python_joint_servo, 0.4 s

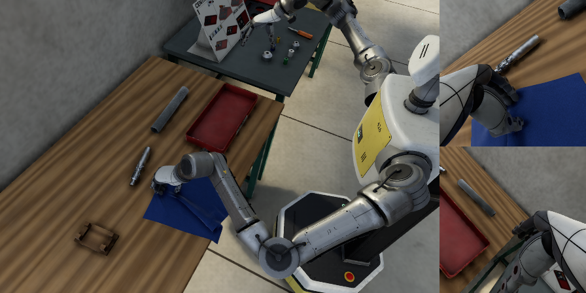R joints 46 87 -13 109 -98 87 -147, 538 -379 1069, 0 0 -100, 100 0 0, 104, tips 9 -10 133, 25 112 135, 7 113 135, -11 113 131. L joints 55 45 -48 94 44 -74 47, 759 213 837, -2 0 -100, -99 11 2, 31, tips 15 -28 134, 25 -74 136, 6 -76 136, -12 -74 132. Torso joints 607. Base. Camera 534 756 1803, 7 -62 -78, -98 -17 5
right.servo_j([0.803, 1.512, -0.221, 1.900, -1.711, 1.524, -2.572])
right.gripper.move(0.104)
right.move_thumb(0.009, -0.010, 0.133)
right.move_index(0.025, 0.112, 0.135)
right.move_middle(0.007, 0.113, 0.135)
right.move_ring(-0.011, 0.113, 0.131)
left.servo_j([0.957, 0.783, -0.839, 1.647, 0.772, -1.293, 0.815])
left.gripper.move(0.031)
left.move_thumb(0.015, -0.028, 0.134)
left.move_index(0.025, -0.074, 0.136)
left.move_middle(0.006, -0.076, 0.136)
left.move_ring(-0.012, -0.074, 0.132)
torso.move(0.607)
base.move(0.000, 0.000, 0.000)

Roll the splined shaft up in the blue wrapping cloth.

right.servo_j([0.804, 1.512, -0.221, 1.899, -1.711, 1.525, -2.572])
left.servo_j([1.026, 0.693, -0.864, 1.466, 0.765, -1.244, 0.768])
left.gripper.move(0.034)
left.move_thumb(0.015, -0.027, 0.134)
left.move_index(0.026, -0.080, 0.137)
left.move_middle(0.007, -0.075, 0.136)
